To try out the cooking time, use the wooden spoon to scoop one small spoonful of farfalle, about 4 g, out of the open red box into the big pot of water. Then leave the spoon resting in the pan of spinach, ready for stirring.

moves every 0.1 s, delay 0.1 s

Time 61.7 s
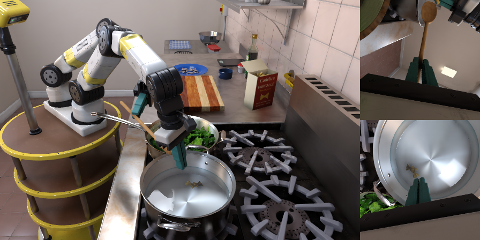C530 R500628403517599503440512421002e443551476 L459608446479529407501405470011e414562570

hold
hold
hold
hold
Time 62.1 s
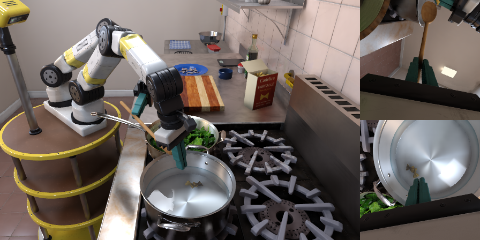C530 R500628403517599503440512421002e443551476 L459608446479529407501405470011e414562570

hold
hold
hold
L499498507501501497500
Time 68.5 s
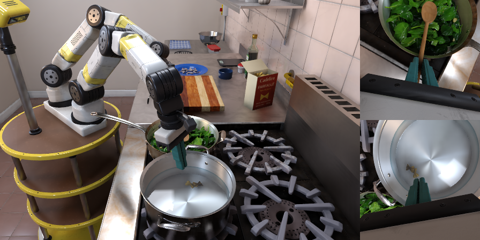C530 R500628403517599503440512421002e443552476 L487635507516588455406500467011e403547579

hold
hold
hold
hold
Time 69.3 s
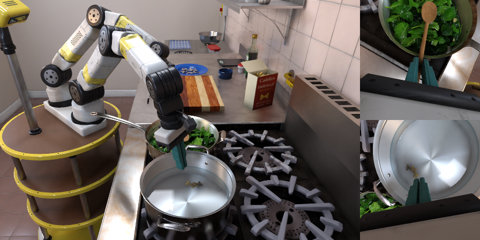C530 R500628403517599503440512421002e443552476 L487635507516588455406500467011e403547579

hold
hold
hold
hold
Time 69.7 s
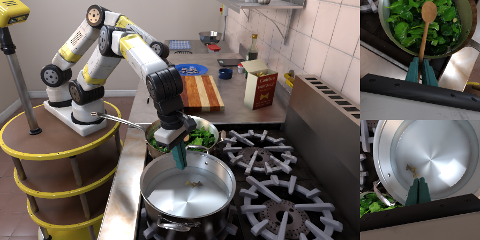C530 R500628403517599503440512421002e443552476 L487635507516588455406500467011e403547579

hold
hold
hold
hold
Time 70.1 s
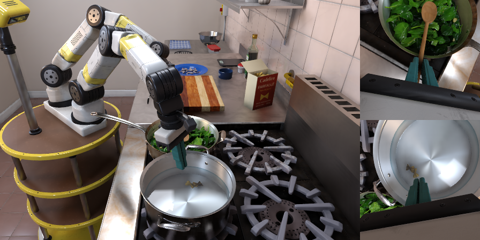C530 R500628403517599503440512421002e443552476 L487635507516588455406500467011e403547579

hold
hold
hold
hold
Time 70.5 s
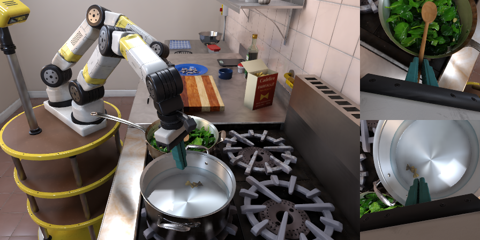C530 R500628403517599503440512421002e443552476 L487635507516588455406500467011e403547579

hold
hold
hold
hold
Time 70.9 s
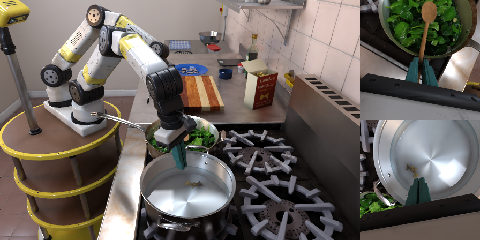C530 R500628403517599503440512421002e443552476 L487635507516588455406500467011e403547579

hold
hold
hold
hold
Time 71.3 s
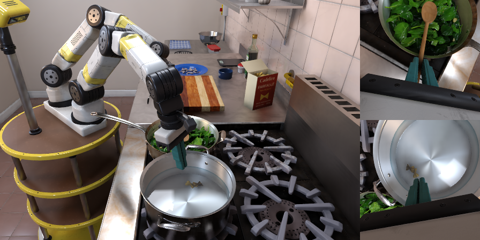C530 R500628403517599503440512421002e443552476 L487635507516588455406500467011e403547579

hold
hold
hold
hold
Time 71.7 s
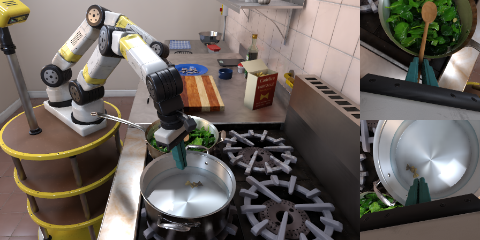C530 R500628403517599503440512421002e443552476 L487635507516588455406500467011e403547579

hold
hold
L498501500
L498502500500500500528
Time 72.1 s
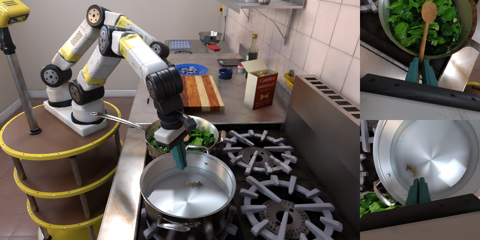C530 R500628403517599503440512421002e443552476 L487635507516588455406500467011e403547579

hold
L499500500
hold
hold
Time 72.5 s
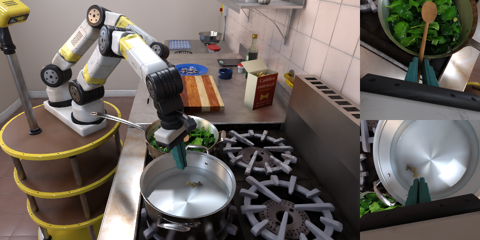C530 R500628403517599503440512421002e443552476 L487636507516588455406500467034e403547579

hold
L498498500
L498495500
L498490501
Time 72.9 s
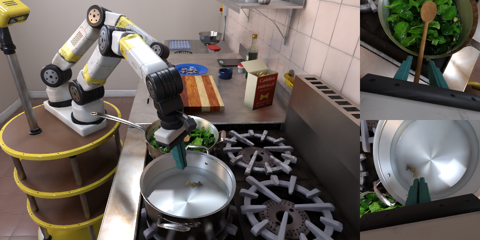C530 R500628403517599503440512421002e443552476 L487635507516588455406500467039e403547579

L498482502
L497475504
L496472507e490491500
R499498501 L493473513500499500500
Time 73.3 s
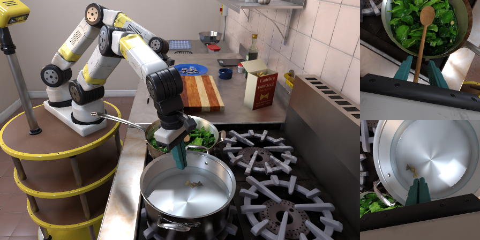C530 R500628403517599503440512421002e443552476 L486626509516588455406500466039e399544580

R500494503500499501500 L487474526500497500500
R501488507499497502500 L482475540500495500500
R502480512498496504500 L479476549500495500500
R504474516497494505500 L477478552500495500500
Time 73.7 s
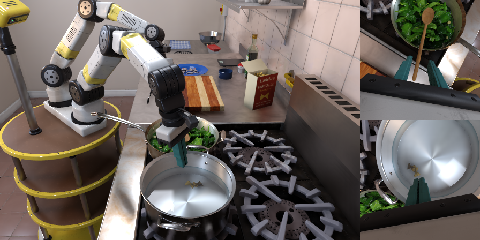C530 R501623406513599502442509419002e443550478 L480615524519588456408501461039e387535588

R507469520497492506500 L476478554500494500500
R510467525497491505500 L475478556501494501500
R516471532497491502500 L475478555501494501500
R523478540497492498500 L476479553500494500500
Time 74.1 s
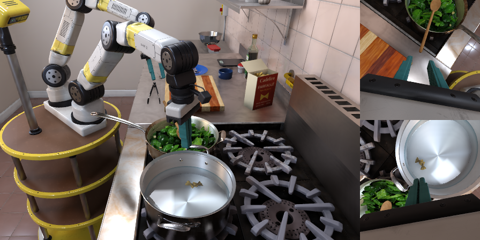C530 R506610416507600498453502412002e445547485 L470606548523588458412501452039e370527597

R529484547497492494500 L476478554500494500500
R532488551497491491500 L475477557500494501500
R532490551498492490500 L476478556500494501500
R531491550498492490500 L477479553501494500500
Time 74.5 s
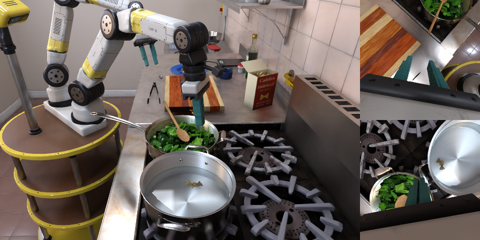C530 R519605435517598495463502407002e440538498 L461597570527587460416500445039e354523601

R532491551497492490500 L477479551501494500500
R534490554497492490500 L477480549500494501500
R535489555497491490500 L483485538500496501500
R535490555498491489500 L490491523500498500500
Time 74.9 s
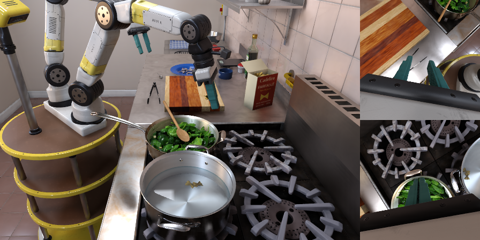C530 R536601461533594494477502403002e436532507 L452588593530588462422500437039e345521601

R534490555498491489500 L494496510
R534489554497491489500
R532490553498492490500
R530492551499492491500
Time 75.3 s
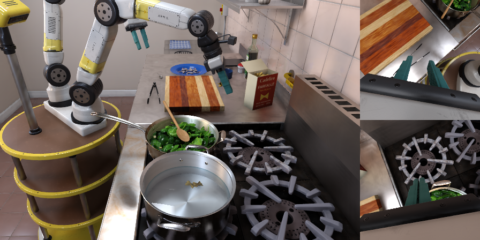C530 R550598482547588496488501401002e434530513 L451587595531588463422500437039e344521601

R530492553499491491500
R531493557500490491500
R531495559501489491500
R531495559501489492500
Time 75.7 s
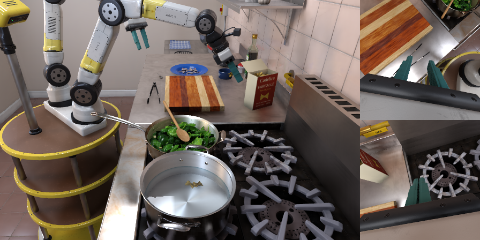C530 R564595506558582502502501400002e438532517 L451588595531588463422500437039e344521601

R531495559502489492500
R530495558502489492500
R528496556501489492500
R527496554501490492500
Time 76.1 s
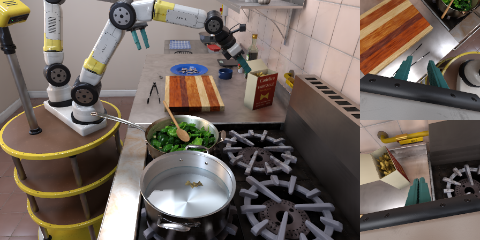C530 R578594531565575514519501402002e447537522 L451588595531588463422500437039e344521601

R527496553502490492500
R528497552502490493500
R527502544501492494500
R525507533501495496500
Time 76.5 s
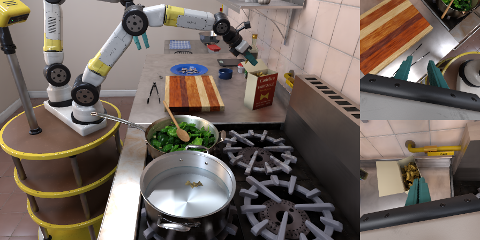C530 R591594554569568525533501406002e457545528 L451588595531588463422500437039e344521601

R523512521501497497500
R521515512 L498499500
R519515507
R516513506
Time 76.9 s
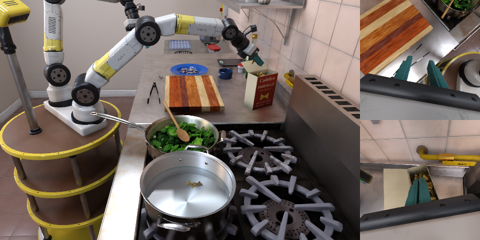C530 R602600563570566528537500407002e467556531 L451587595531588463422500437039e344521601

R511508505
R506504503
R502501501
R499500500
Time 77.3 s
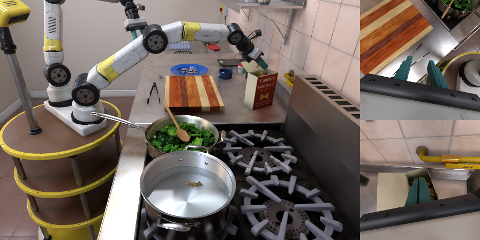C530 R607604564570565528537500407002e471562533 L451587595531588463422500437039e344521601

hold
hold
hold
hold
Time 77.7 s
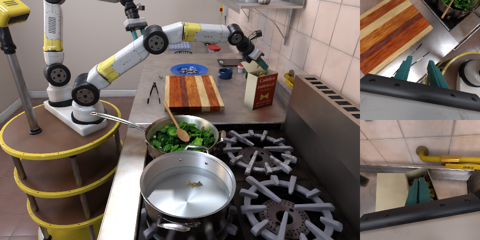C530 R607604564570565528537500407002e471562533 L451587595531588463422500437039e344521601

hold
hold
hold
hold
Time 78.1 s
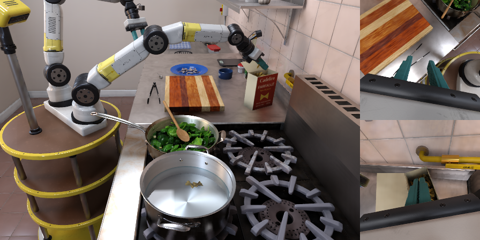C530 R607604564570565528537500407002e471562533 L451587595531588463422500437039e344521601

hold
hold
hold
hold
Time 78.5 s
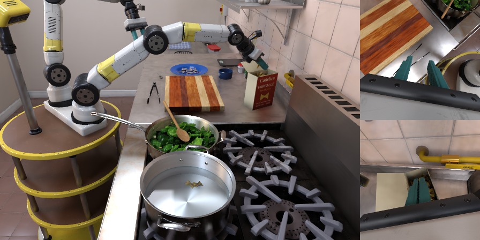C530 R607604564570565528537500407002e471562533 L451587595531588463422500437039e344521601

hold
hold
hold
hold
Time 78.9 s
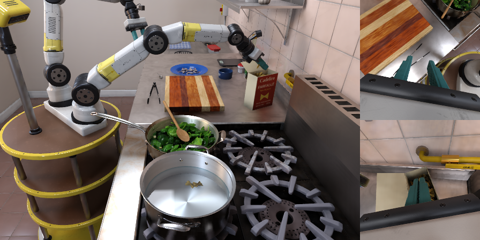C530 R607604564570565528537500407002e471562533 L451587595531588463422500437039e344521601

hold
hold
hold
hold
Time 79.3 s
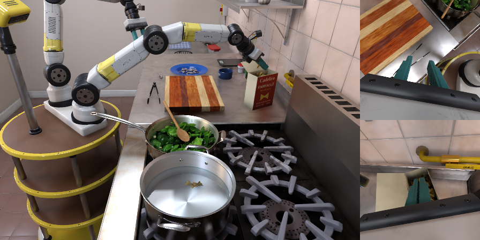C530 R607604564570565528537500407002e471562533 L451587595531588463422500437039e344521601

hold
hold
hold
hold
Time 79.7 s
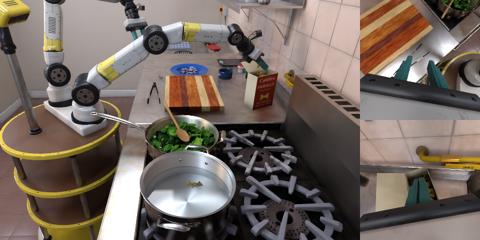C530 R607604564570565528537500407002e471562533 L451587595531588463422500437039e344521601

hold
hold
hold
hold
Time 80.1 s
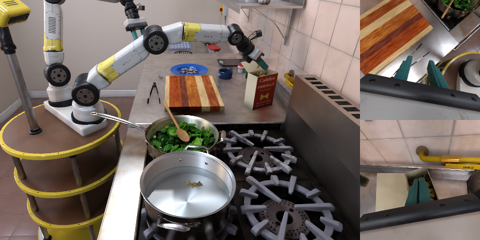C530 R607604564570565528537500407002e471562533 L451587595531588463422500437039e344521601

hold
hold
hold
hold
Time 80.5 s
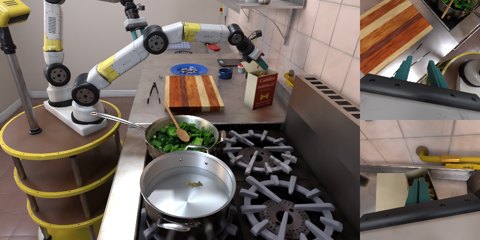C530 R607604564570565528537500407002e471562533 L451587595531588463422500437039e344521601

hold
hold
hold
hold
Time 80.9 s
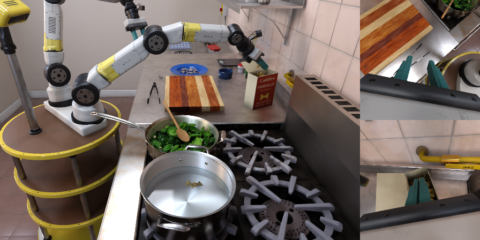C530 R607604564570565528537500407002e471562533 L451587595531588463422500437039e344521601

hold
hold
R500500500501498497490
R501502500503497493500
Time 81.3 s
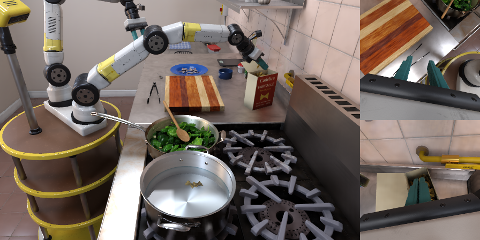C530 R607604565571564529538500407002e471562532 L451587595531588463422500437039e344521601

R502504499503497492500
R500502500503497493531
R499500501
hold
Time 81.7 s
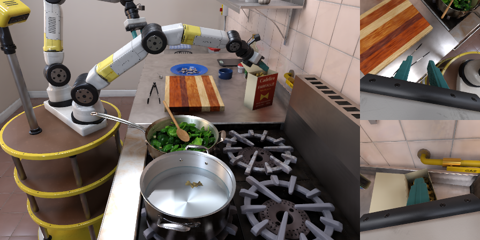C530 R608606564576556534541500409000e470559527 L451587595531588463422500437039e344521601

hold
hold
hold
hold
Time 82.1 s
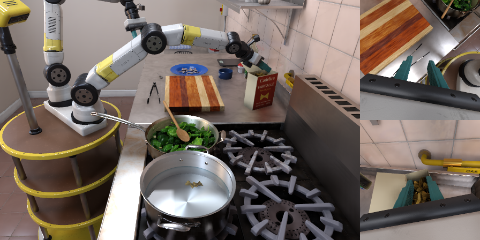C530 R608606565575556534541500409033e470560527 L451587595531588463422500437039e344521601

hold
R493494497
R486489494
R478482490
R472478487
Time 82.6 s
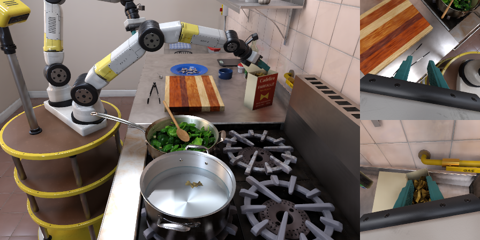C530 R602601561576556534541500409033e465553524 L451587595531588463422500437039e344521601

R466473485
R463471484
R464472484
R469476486
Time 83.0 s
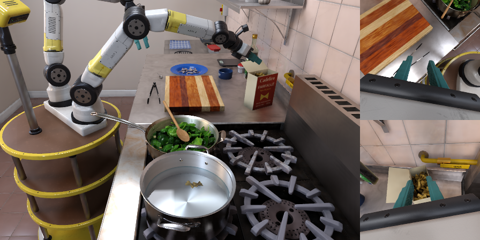C530 R587589555576555534541500409033e451540518 L451587595531588463422500437039e344521601

R477482490
R484488494
R491494497 L499499500500499500500
hold
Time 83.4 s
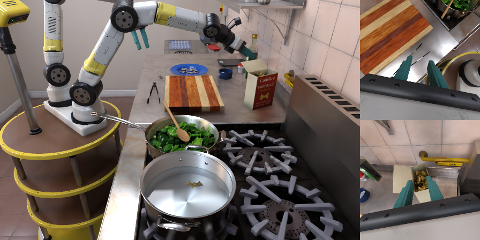C530 R582585553576556534541500409033e444535517 L451587595531588463423500436039e344521601

R498499500
hold
hold
hold
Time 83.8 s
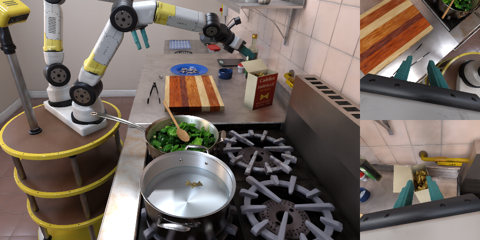C530 R582585553575556534541500409033e444535517 L451587595531588463423500436039e344521601

L498500500
hold
hold
hold
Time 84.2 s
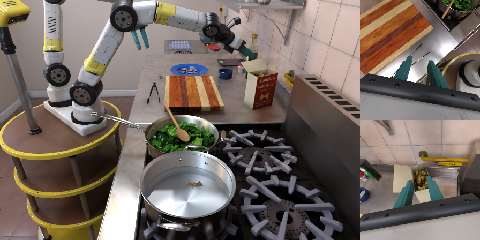C530 R582585553575556534541500409033e444535517 L451588595531588463423500436039e344521601

done
